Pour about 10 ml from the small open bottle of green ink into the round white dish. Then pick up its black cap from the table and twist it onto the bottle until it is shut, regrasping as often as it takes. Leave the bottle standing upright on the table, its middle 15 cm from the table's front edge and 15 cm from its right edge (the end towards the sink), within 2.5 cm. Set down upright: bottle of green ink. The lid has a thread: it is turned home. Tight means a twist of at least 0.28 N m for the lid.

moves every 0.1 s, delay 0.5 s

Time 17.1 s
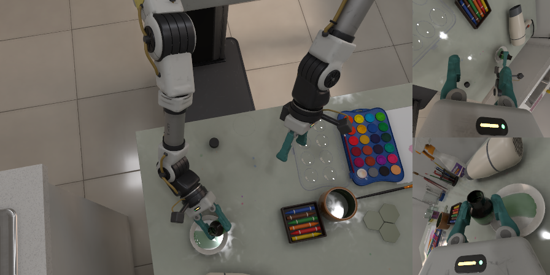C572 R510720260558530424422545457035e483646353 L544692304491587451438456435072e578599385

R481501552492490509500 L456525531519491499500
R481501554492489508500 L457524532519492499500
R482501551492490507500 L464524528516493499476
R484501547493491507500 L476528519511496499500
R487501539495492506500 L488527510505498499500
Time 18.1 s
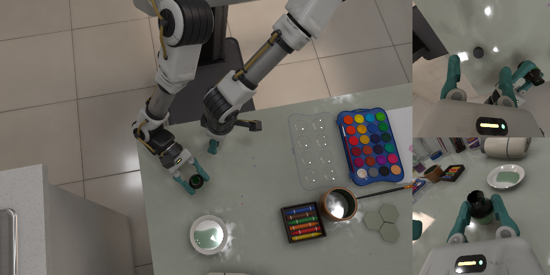C572 R496721294567530432428503430035e493638357 L508717323500600499462499408058e556622367

hold
hold
hold
hold
R501499501
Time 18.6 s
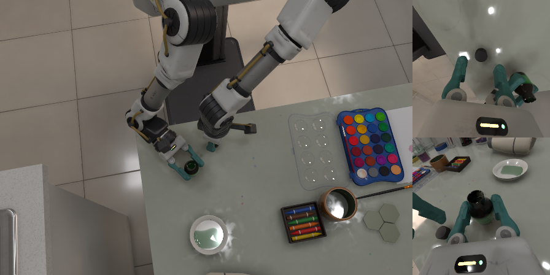C572 R494722300569530434431499427035e493639357 L507722323500600500462500407048e555624366

L501498502
hold
hold
hold
L499506501
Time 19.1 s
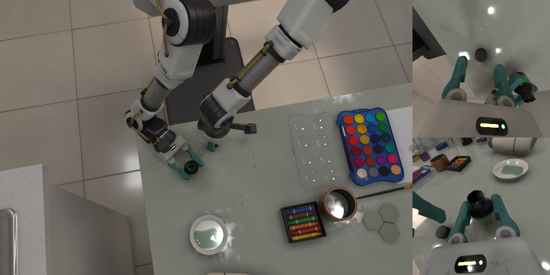C572 R494722300569530434431499427035e493639357 L508722323500600500462500407048e555624366

L499513502
L499519503
L499521503
L499519502
L500515502
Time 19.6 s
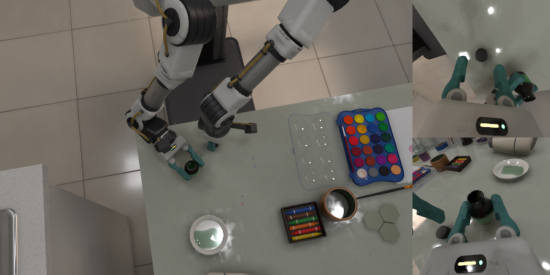C572 R495722300569530434431499427035e493639357 L508721323500600500462500407048e555624366

L500509501
L500506501
hold
hold
hold
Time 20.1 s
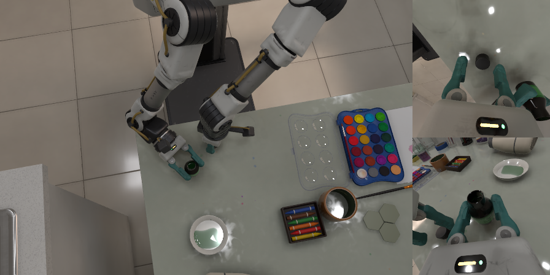C572 R495722300569530434431499427035e493639357 L507731324500600500462500407048e553630365

L501499501500500500464
hold
hold
hold
hold
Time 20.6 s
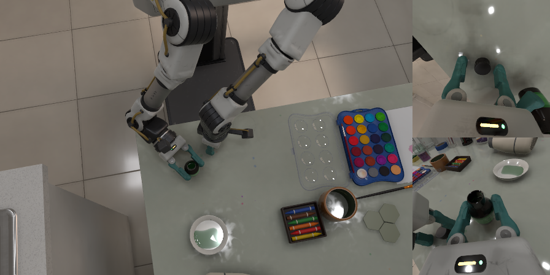C572 R495722300569530434431499427035e493639357 L507733324500600500462500407048e553631365

hold
hold
hold
hold
hold
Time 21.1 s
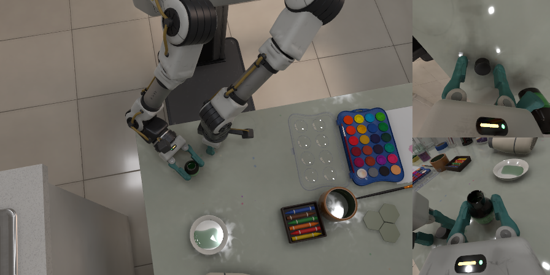C572 R495722300569530434431499427035e493639357 L507733324500600500462500407029e553631365

R502499503 L499491500
R504499506 L498482498
R506499509 L496467495
R507499511 L495457493
R506499510 L494450491
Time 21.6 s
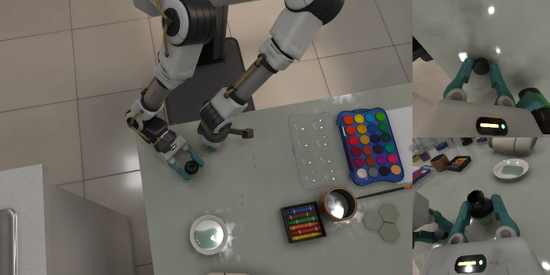C572 R495722300569530434431499427035e493639357 L507733324500600500462500407026e553631365

R505499507 L492450490
R503499504 L487460483
L481472474
L477487469500500500500
L478497470
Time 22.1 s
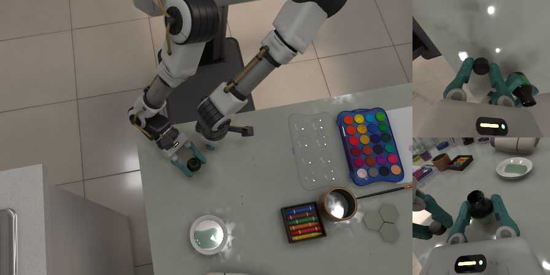C572 R497722303569530434431499427035e495638358 L506720322500600500462500407026e554623366

L485505480
L493510490
L498509498
L500506500
hold
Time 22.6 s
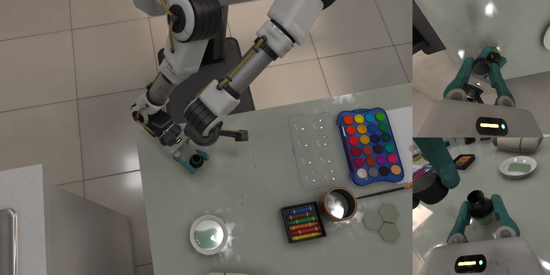C572 R498722304569530434431499427035e496638358 L498706311500600501462501407026e545626365

hold
hold
hold
hold
hold
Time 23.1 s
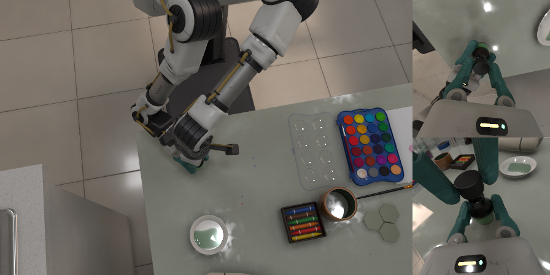C572 R498722304569530434431499427035e496638358 L495710306500600500462500407026e541631365

hold
L500501502
L499503503
L499505503
L500504502500498500500
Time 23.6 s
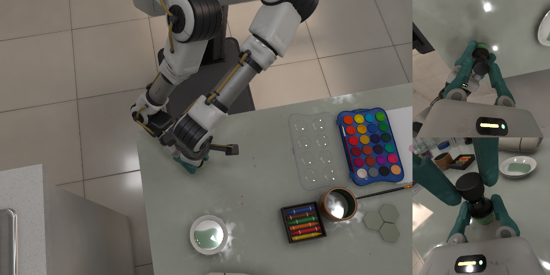C572 R498722304569530434431499427035e496638358 L495710306500600500462500407026e541631365

L501503500500488500500
L501501500500476500500
L501500501499468500500
L501499502499466500500
L501499503500466500500
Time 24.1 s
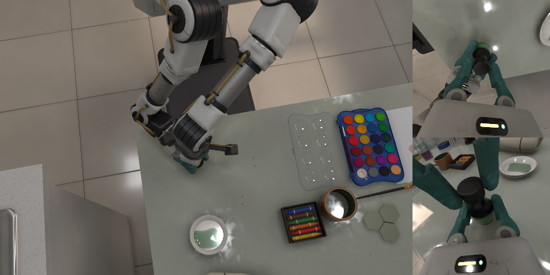C572 R498722304569530434431499427035e496638358 L495711307500600500462500407026e540632365

L500499503501467500500
L499499501500467500500
L499499500500468500500
L500499501500479500500
L501500501500491500500
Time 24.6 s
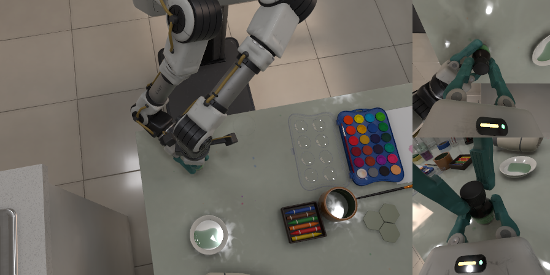C572 R498722304569530434431499427035e496638358 L495712307500600500504500400026e540631365

hold
hold
hold
L501501502
L501503502
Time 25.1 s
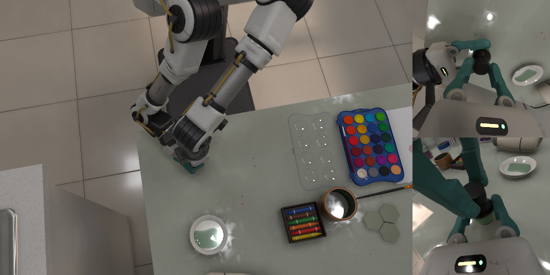C572 R498722304569530435431499427035e496638358 L494712307500600500548500413026e539630365

L501504501500499500500
L500503501500503500500
L500501502500522500500
L500500502500544500500
L501500502500558500500
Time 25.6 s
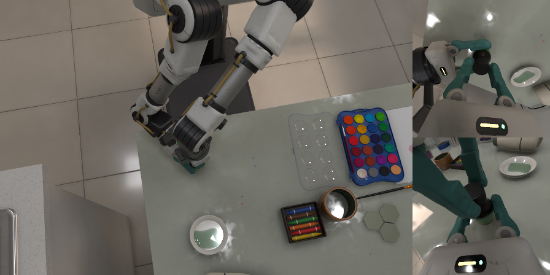C572 R498722304569530435431499427035e496638358 L495713307500600500549500413026e539631365

L501500501500562500500
L501500501500562500500
R500499501500500500500 L500501501500561500500
L500500501500561500500
L500500502500561500500
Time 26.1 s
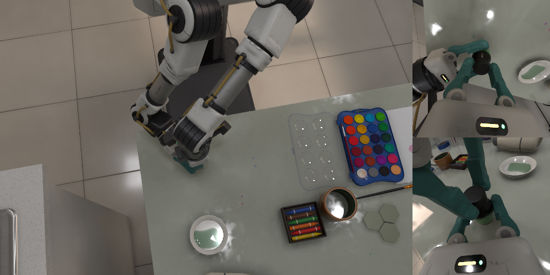C572 R498722304569530434431499427035e496638358 L495714307500600500515500401026e539632365

L500500502500562500500
L500500501499563500500
L500500501499562500500
L500500501500562500500
L500500502500561500500
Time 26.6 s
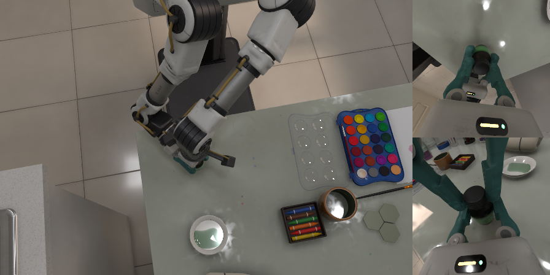C572 R498722304569530434431499428035e496638358 L495714307500600501424500435026e541635365

L500500501500561500500
L500500501500562500500
L500500501500562500500
L500500502500561500500
L500500502500558500512
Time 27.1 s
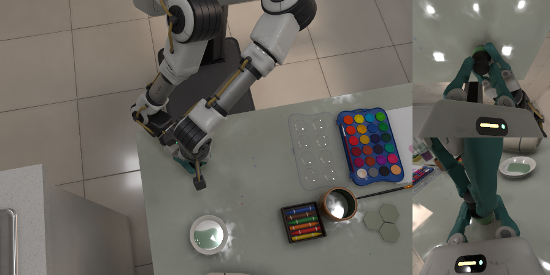C572 R498722304569530434431499427035e496638358 L495714307500600500405500532026e542637365

L500500502500540500500
hold
hold
hold
L500499501500500500500
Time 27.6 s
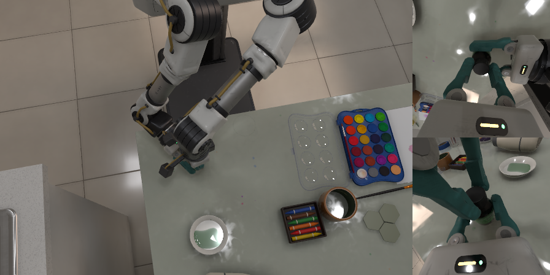C572 R498722304569530434431499427035e496638358 L495715307500600500477500597026e543639365

L500499501500497500500
L500499501500479500500
L501499501500459500500
L501499501500446500500
L501499502500443500500
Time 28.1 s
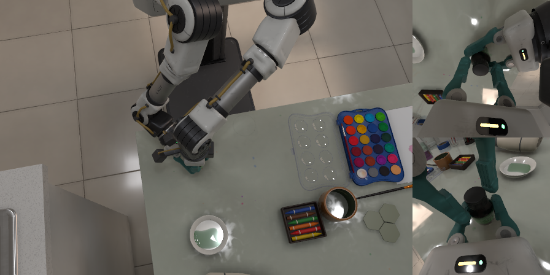C572 R498722304569530434431499427035e496638358 L495715307500600500502500600038e543639365

L501498502499442500500
L500498501499443500500
L500499501500443500500
L500499501500443500500
L500499501500442500500
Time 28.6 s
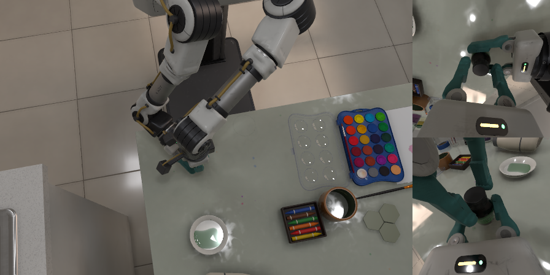C572 R498722304569530434431499427035e496638358 L495715307500600500451500587038e543638365

L501499501500446500500e495495500
L501499501500464500500
hold
L500499502500497500500
L500499502500500500474
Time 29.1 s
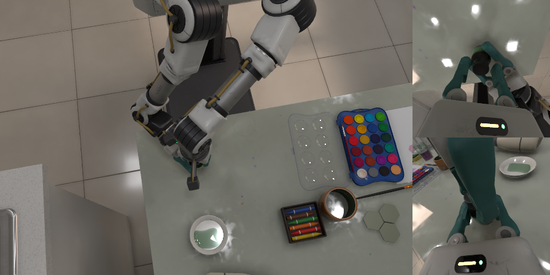C572 R498722304569530434431499427035e496638358 L495715307500600500401500510038e542637365

hold
hold
hold
hold
hold
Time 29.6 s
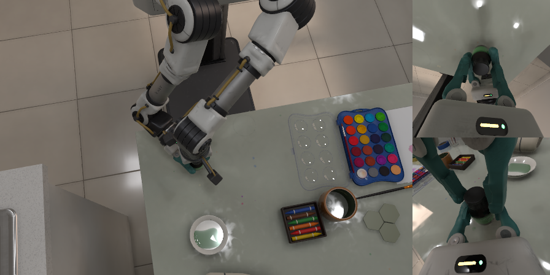C572 R498722304569530434431499427035e496638358 L495715307500600500405500469038e541635365

L500499501500503500500
L500499501500517500500
L500499501500533500500
L500499501500544500500
L500499501500546500500
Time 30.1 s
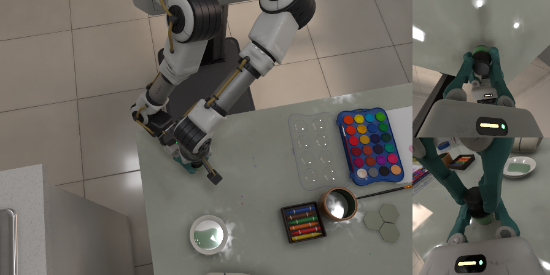C572 R498722304569530434431499427035e496638358 L495715307500600500405500469026e541635365

L500499501500547500500
L500499501500546500500
L500499501500543500500
L500499501500540500500
L500499501500538500500
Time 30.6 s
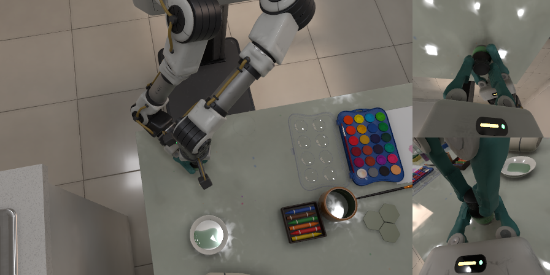C572 R497722304569530434431500428035e495638358 L495715307500600500401500512026e541636365

L500498501500539500500
L500498502500538500500
L500499502500539500500
L501499502500539500500
L501499501500536500500
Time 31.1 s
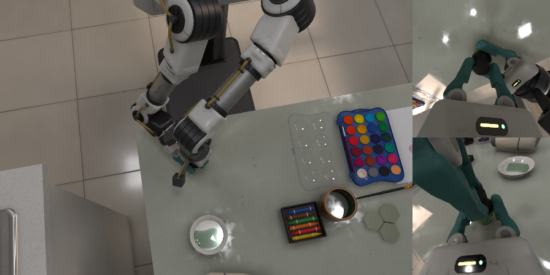C572 R497722304568530433430499429035e496637358 L495715307500600500432500573026e542638365

L500499502500525500500
R501499501500497500500
L500499502
hold
hold
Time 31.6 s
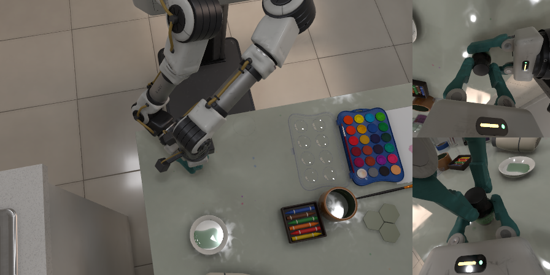C572 R497722304568530433430499429035e496637358 L495715307500600500486500599027e543639365

L500499501500502500516
hold
hold
hold
hold
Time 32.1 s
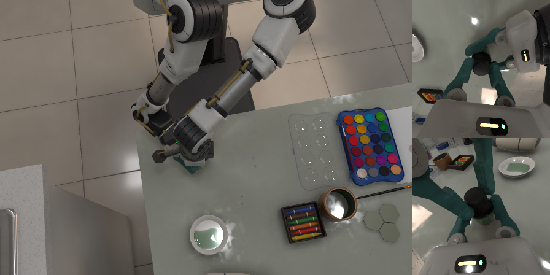C572 R498722304568530433430499428033e496637358 L495715307500600500500500600026e543639365

hold
hold
hold
L501491502
L501483502500500501500
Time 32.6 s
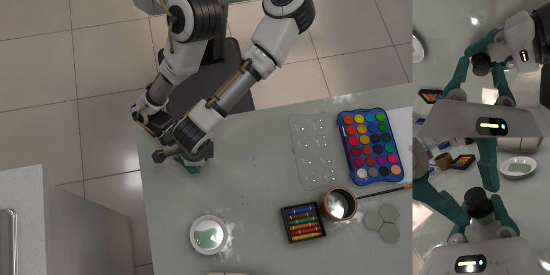C572 R498722304570530435432499427033e496638358 L494715307500600500502500600042e543639365

L505476502496499503500
R500499500 L510474503492497504500
R499501498 L515479506487495506500
R498504496 L517486508485494507500
R497508493500501500500 L518492508485494509500
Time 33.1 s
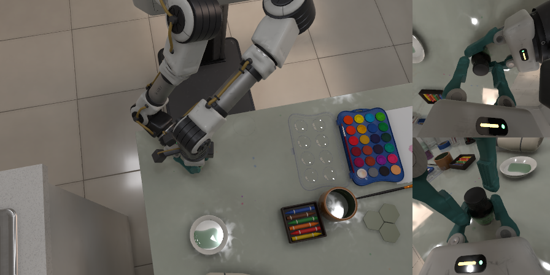C572 R498722304570530435432499427033e496638358 L495713307500600500502500600042e544637365

R496511491 L519493508485494509500
R497511493 L521494510485493509500
R498509497 L522494512486492509500
R499506500 L524495515488490510500
R500503501 L526497517489489511500
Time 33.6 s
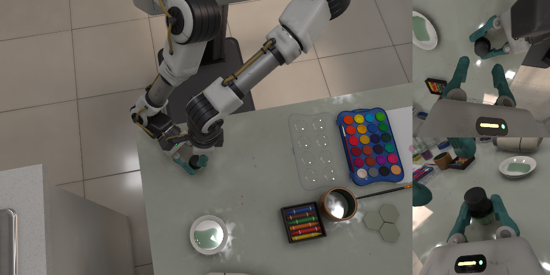C572 R497723303570530435432499427033e494640358 L500704309492598482495518598042e562624367

L528499519491488512500
L528499520492489512500
L526499518492489511500
L523499515493490509500
L516499511495493507500
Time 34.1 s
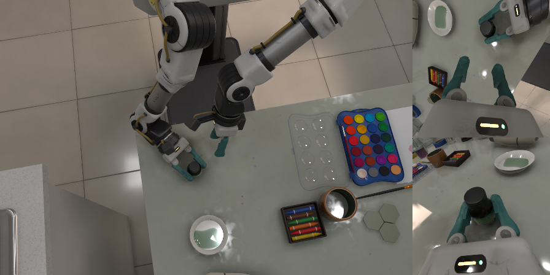C572 R496728300569530434431499427033e492644357 L511702314482589458478538590042e576614375

L511499507497495505500
hold
hold
hold
hold
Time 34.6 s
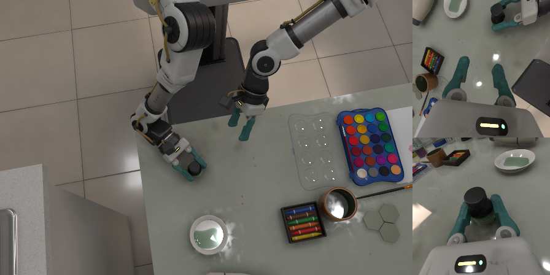C572 R496728300569530434431499427033e492644357 L524701323475578442454543578042e593617385

hold
R499499500
hold
hold
R499499501
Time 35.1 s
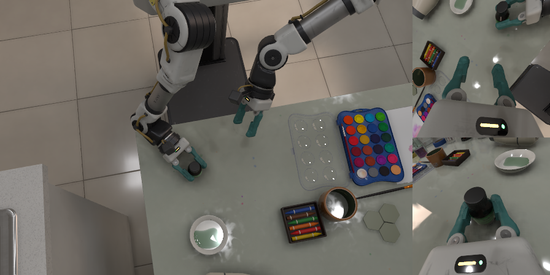C572 R496728300569530434431499427033e492644357 L525702323475577441452543576042e595619387

hold
L500499501499500500500
R500499501500500500522
hold
hold
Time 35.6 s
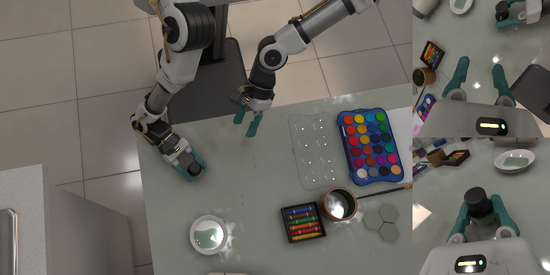C572 R496728300569530434431499427033e492644357 L525702323475577441452543576042e595619387

hold
hold
hold
R499499501
R495498505
